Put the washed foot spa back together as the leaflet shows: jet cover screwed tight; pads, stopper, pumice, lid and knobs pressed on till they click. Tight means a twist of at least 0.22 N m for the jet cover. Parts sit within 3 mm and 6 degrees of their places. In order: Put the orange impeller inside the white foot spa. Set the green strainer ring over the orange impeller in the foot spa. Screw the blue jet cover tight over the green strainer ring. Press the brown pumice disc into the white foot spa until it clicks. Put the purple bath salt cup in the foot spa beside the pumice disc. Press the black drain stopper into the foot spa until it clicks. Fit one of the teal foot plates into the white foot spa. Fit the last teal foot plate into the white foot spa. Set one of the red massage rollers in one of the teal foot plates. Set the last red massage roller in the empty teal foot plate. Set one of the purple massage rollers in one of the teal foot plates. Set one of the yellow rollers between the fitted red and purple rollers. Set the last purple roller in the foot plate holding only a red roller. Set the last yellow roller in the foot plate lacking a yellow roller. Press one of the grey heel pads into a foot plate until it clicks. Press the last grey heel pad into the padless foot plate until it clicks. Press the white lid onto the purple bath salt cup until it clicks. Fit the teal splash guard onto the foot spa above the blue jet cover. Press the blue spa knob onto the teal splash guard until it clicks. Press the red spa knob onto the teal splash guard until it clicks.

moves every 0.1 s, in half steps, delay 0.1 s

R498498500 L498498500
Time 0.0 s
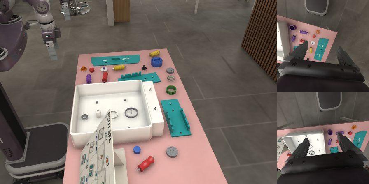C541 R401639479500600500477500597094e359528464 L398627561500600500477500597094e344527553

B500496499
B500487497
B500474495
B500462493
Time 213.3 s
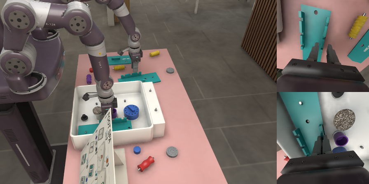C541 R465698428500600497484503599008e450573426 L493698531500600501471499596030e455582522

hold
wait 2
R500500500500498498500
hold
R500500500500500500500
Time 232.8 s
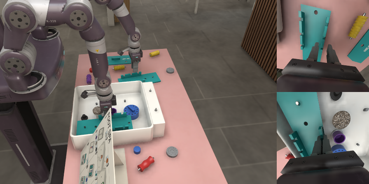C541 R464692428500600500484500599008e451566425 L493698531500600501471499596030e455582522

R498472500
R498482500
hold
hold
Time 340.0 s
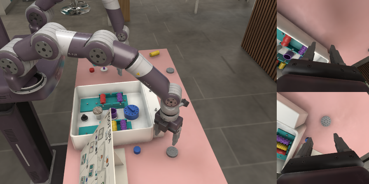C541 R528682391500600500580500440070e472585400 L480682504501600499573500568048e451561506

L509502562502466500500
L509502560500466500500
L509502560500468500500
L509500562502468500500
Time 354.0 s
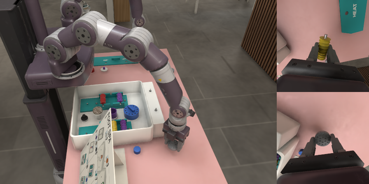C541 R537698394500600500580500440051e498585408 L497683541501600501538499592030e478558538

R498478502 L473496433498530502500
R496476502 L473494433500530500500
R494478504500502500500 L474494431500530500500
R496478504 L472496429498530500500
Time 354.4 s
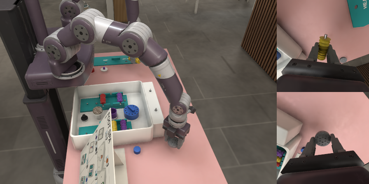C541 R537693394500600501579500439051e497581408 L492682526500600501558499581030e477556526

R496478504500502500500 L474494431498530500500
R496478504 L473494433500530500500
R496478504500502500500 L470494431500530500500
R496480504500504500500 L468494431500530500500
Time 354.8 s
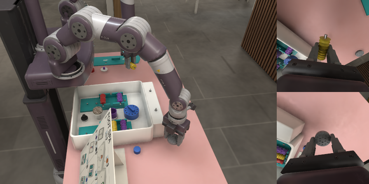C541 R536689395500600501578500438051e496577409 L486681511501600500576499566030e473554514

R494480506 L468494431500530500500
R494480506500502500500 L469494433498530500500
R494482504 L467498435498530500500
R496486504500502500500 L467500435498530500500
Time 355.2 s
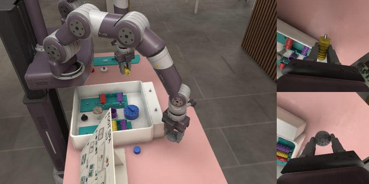C541 R535685395500600501577500436051e494573410 L480679496501600500589499546030e468553501

R496486504500504500500 L463500433500528500500
R496488506 L462500429500528500500
R496488504500502500500 L460502427500524500500
R496488504 L456510429498520500500
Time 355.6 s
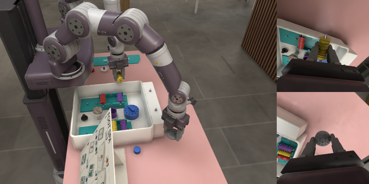C541 R535683396500600501576500435051e494571410 L472680480501600501596499527030e461554489

R494490504500502500500 L457528437498516500500
R494494504 L463544447498512502500
R496494504e498500500 L475554463498508500500e501550446
R498494504e498496502 L484554480498504500500
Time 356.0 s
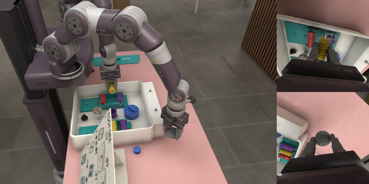C541 R534682396500600501575501434051e493570411 L464688469500600500599500517030e458562477

L492542492
R496496504500502500500 L498526500
L500512502
L498504502500500500500
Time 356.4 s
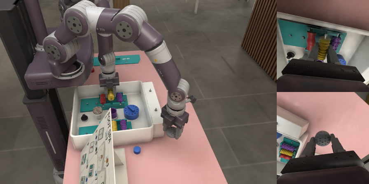C541 R534681397500600501574501433051e493570411 L463695468500600500599500517030e459569474

R498498500
hold
hold
hold
R498496504 L498498504
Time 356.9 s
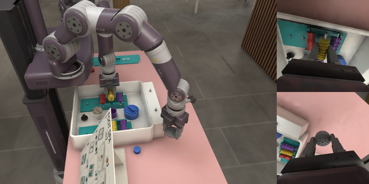C541 R534682397500600501574501433051e493570411 L463696468500600500599500516030e459569473

hold
hold
hold
L498500502
L498502502
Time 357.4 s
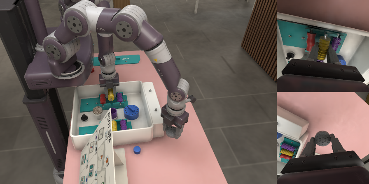C541 R534681397500600501574501433051e493570411 L463696468500600500599500516030e459569474

L498502502
L500502500
L500504500
L498504502
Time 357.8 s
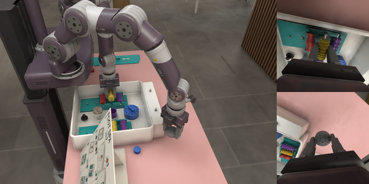C541 R534681397500600501574501433051e493570411 L464697468500600500599500516030e459570473

L496502504
L496502504
L498502502
L498502502
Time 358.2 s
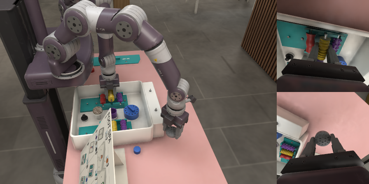C541 R534681397500600501574501433051e493570411 L464698468500600500599500516030e459571473

L498504502
hold
L498502502
L498504500
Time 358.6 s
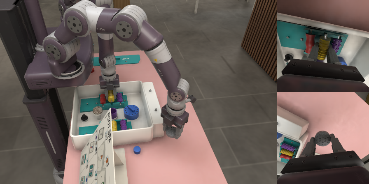C541 R534681397500600501574501433051e493570411 L463698468500600500599500516030e459572473

L498504500
L498504500
L498504502
L498506502
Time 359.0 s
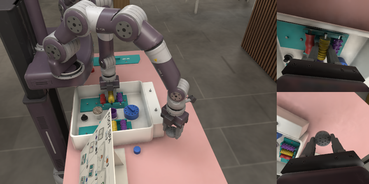C541 R534681397500600501574501433051e493570411 L463700468500600500599500516030e460573472

L498506502
L498504502
hold
L498500502
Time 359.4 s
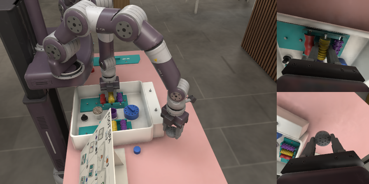C541 R534681397500600501574501433051e493570411 L463701468500600500599500516030e460574472

hold
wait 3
L498498502500502500500
L500500502
L500502500
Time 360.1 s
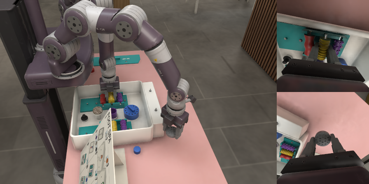C541 R534681397500600501574501433051e493570411 L464701468500600500599500516030e460574472

L498502500
L498502500
L498504502
L498504502
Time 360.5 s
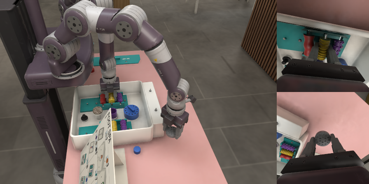C541 R534681397500600501574501433051e493570411 L464702468500600500599500516030e460575472

L498504502
L498504502
L498504502
L498502502
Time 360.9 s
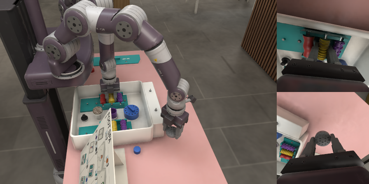C541 R534681397500600501574501433051e493570411 L464703468500600500599500516030e461576471

L498502502
L498504500
L498504500
hold
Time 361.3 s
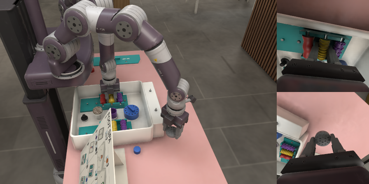C541 R534681397500600501574501433051e493570411 L464704468500600500599500516030e461577471

hold
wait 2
L498500502500500500515
L498500500500500500505
hold
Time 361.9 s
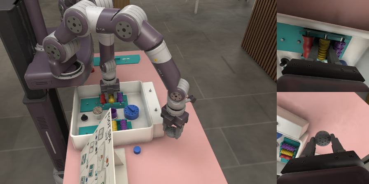C541 R534681397500600501574501433051e493570411 L464705468500600500599500516041e461578471

hold
hold
hold
hold
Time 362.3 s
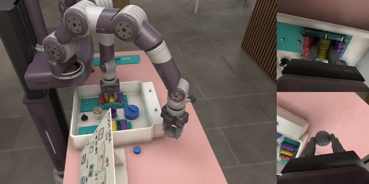C541 R534681397500600501574501433051e493570411 L464705468500600500599500516035e461578471

hold
L498494502
L498492500
L500488500
L500482502
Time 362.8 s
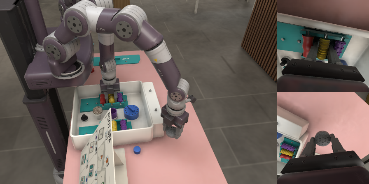C541 R534681397500600501574501433051e493570411 L464704467500600500599500516035e460576471

L500476502
L500470500
L500460502
L500450508
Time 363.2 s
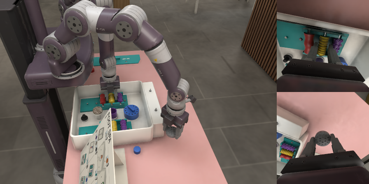C541 R534681397500600501574501433051e493570411 L464698467500600500599500516035e459570473

L508444516498500498500
Re502502500 L519442526e495448548
L535446543500504500500e507454560
L547454557502506502500
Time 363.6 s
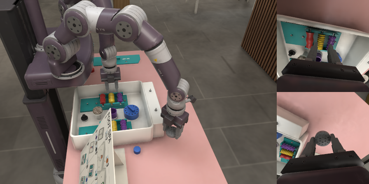C541 R534682397500600501574501433051e493570411 L467686472501600499599499515035e459558483

R498496502 L557470565502506500500
L562488569500506500500
L565498567500508500500
L569504566502510498535
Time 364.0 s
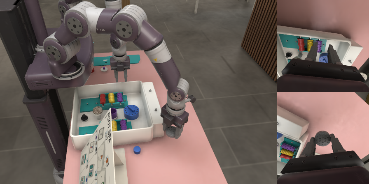C541 R534681397500600501574501433051e493570411 L480680486500600499599500510035e467555497

L569508568502510498500
L568508570502508498500
L568508572502508498500
L566506571500510498500
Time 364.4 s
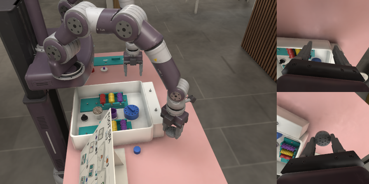C541 R534681397500600501574501433051e493569411 L496682500500600499600500503070e476559509

L566506571500510498500
L562506571502510498500
L564506571502510498500
L564504573502508500500
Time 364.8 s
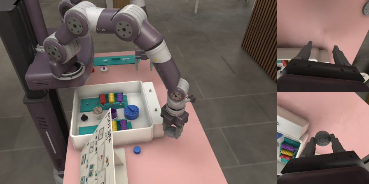C541 R534681397500600501574501433051e493569411 L510683515500600499600500495070e482563521

L564504573502508500500
L566508573502510498500
L567514567500510498500
L567518559500508498500
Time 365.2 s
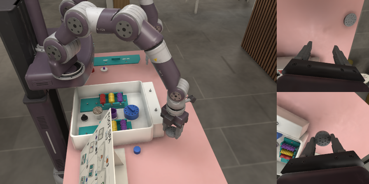C541 R534681397500600501574501433051e493569411 L525685531500600499599500488070e487571531

L569528556502508498500
L569538554502508498500
L565546549500506498500
L557552543500504496500
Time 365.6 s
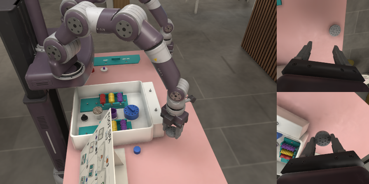C541 R534681397500600501574500433051e493569411 L541692543499600499598501482070e493588538

L541554535502504496500
L526550523
L514538510
L504524504
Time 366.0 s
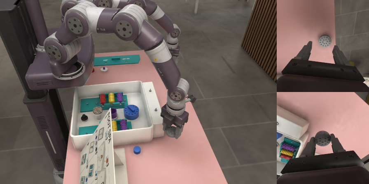C541 R534681397500600501574500433051e493569411 L549703549499600499598500480070e494605540

L500512500500500498500
L498504500
hold
hold
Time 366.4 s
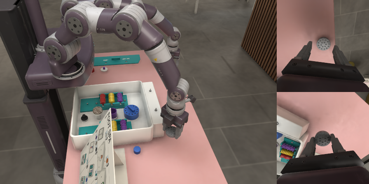C541 R534681397500600501574501433051e493569411 L550706549500600499598500480070e494607540

L498500500
L498504500
L500508500
L500508498
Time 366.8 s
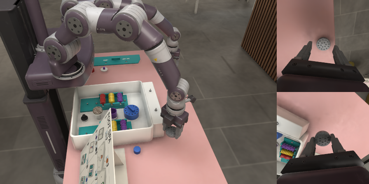C541 R534681397500600501574501433051e493569411 L550707549500600499598500480070e494608540

L500508496
L500508498
L498508498
L498506498
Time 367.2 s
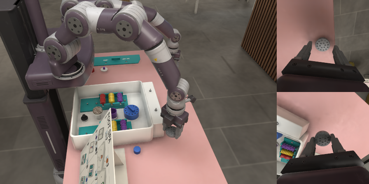C541 R534681397500600501574501433051e493569411 L550709548500600499598500480070e494612539

L498506500
L496506500
L496504502
L498504502
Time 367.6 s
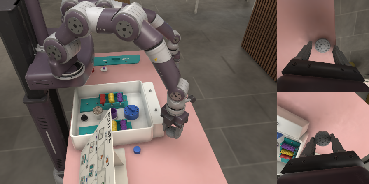C541 R534681397500600501574501433051e493569411 L550711548500600499598500480070e494613539

L498504502
L496504502
L496504500
L496500500
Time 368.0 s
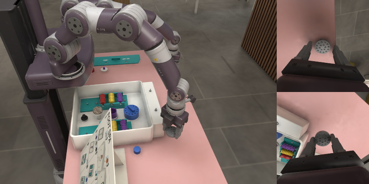C541 R534681397500600501574501433051e493569411 L550712548500600499598500480070e493615539

hold
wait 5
L496498500
hold
hold
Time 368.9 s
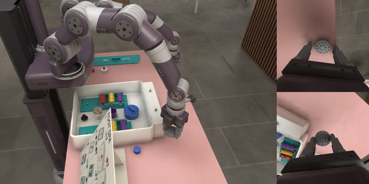C541 R534681397500600501574501433051e493569411 L550712548500600499598500480070e493615539

L496498500500500500460
L496498500500500500460
L498498500500500500460
L498498500500500500490
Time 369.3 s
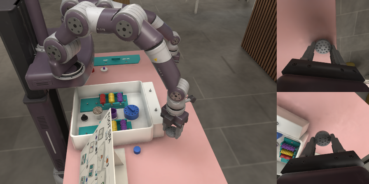C541 R534681397500600501574501433051e493569411 L550712548500600499598500480050e493615539

L496498500500500500490
L496498502500500500490
hold
hold
hold
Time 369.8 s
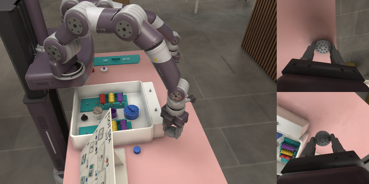C541 R534681397500600501574501433051e493569411 L550712548500600500598500480050e493615539

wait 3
R494496508 L496486500
R488492514498498500500 L494472500
R477488524 L486456498500504500500
R469484535500496500500 L478442496500506500500
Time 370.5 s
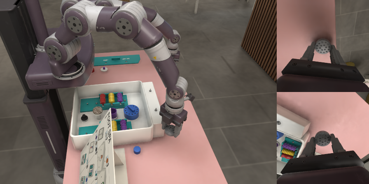C541 R532680400500600500575500434051e491567413 L549707548501600500598499479050e494606539

R461486547500496500500 L466430487500510500500
R455488559500496500500 L450424481500516500500
R453490563500496500500 L437428473500522502500
R451492567 L429436466500526502500
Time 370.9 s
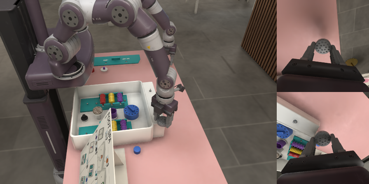C541 R524678410501600499577499436051e489562418 L541694545502600500595498470050e493589538

R451494567500498502500 L423452468500528502500
R452498569 L419464472500530504500
R448500571502498500500 L417474470500530504500
R446498569502496500500 L415482468500530502500
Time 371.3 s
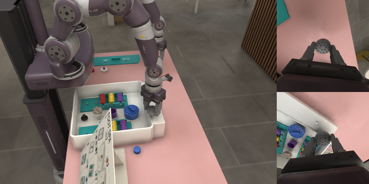C541 R512678427501600499578499438051e484556430 L522683537501600500585499447050e484567533

R446496569 L417484468500532502500
R447496567502498502500 L419484468500532502500
R449494565 L417486470498530502500
R453492561502498500500 L415486472498530500500
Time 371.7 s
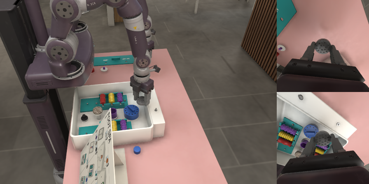C541 R502677440500600499579499439051e480554437 L506681531501600500572500431050e479560530

R461494553 L423488476500528500500
R469496545 L434490479500524502500
R477498530 L456494485500516502500
R486500518500498502500 L474498489500510502500
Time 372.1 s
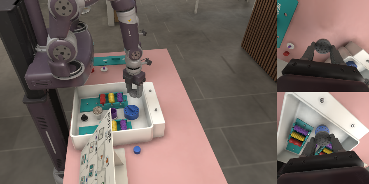C541 R494676452501600499580499440051e475551447 L490678525501600500557499418050e472553526

hold
R498500502 L496498498500502500500
hold
R496498500 L498498500
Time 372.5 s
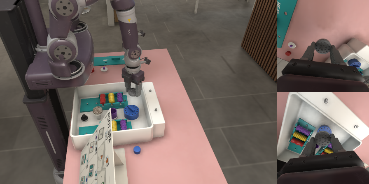C541 R493676453500600499580500440051e475552448 L488678525500600500555500416050e472553525

hold
hold
hold
R500500498 L500500500
hold
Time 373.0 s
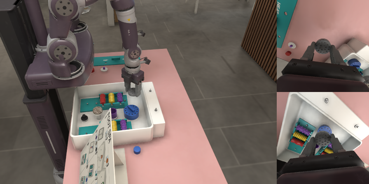C541 R493676453500600499580500440051e475552448 L488678525500600500555500416050e472553525

hold
hold
B497498500
B489491500
B478481500
